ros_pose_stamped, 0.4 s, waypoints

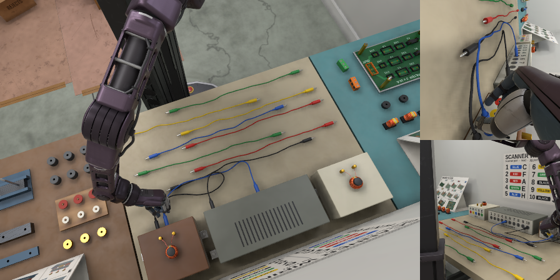R 88 -580 42, 35 -50 -79, 81 58 0, 10, tips 13 23 104, 13 55 105, 6 36 60, -8 34 54, -18 33 50. Base. Camera 299 -653 965, -12 34 -93, 98 21 -5
pose: {position: {x: 0.0879, y: -0.5804, z: 0.0416}, orientation: {x: 0.431, y: 0.842, z: -0.150, w: 0.287}}
gripper: {position: 0.0098}
thumb: {thumb_x: 0.0128, thumb_y: 0.0232, thumb_z: 0.1043}
index: {index_x: 0.0127, index_y: 0.0549, index_z: 0.1052}
middle: {middle_x: 0.0056, middle_y: 0.0362, middle_z: 0.0603}
ring: {ring_x: -0.0084, ring_y: 0.0342, ring_z: 0.0542}
little: {little_x: -0.0180, little_y: 0.0329, little_z: 0.0496}
base: {forward: 0.0000, left: 0.0000, turn_left: 0.000}

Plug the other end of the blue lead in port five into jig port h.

pose: {position: {x: 0.0890, y: -0.5806, z: 0.0387}, orientation: {x: 0.433, y: 0.841, z: -0.149, w: 0.288}}
gripper: {position: 0.0079}
thumb: {thumb_x: 0.0129, thumb_y: 0.0248, thumb_z: 0.1043}
index: {index_x: 0.0127, index_y: 0.0545, index_z: 0.1051}
middle: {middle_x: 0.0056, middle_y: 0.0362, middle_z: 0.0620}
ring: {ring_x: -0.0084, ring_y: 0.0342, ring_z: 0.0555}
little: {little_x: -0.0174, little_y: 0.0333, little_z: 0.0489}
base: {forward: 0.0001, left: 0.0003, turn_left: 0.000}
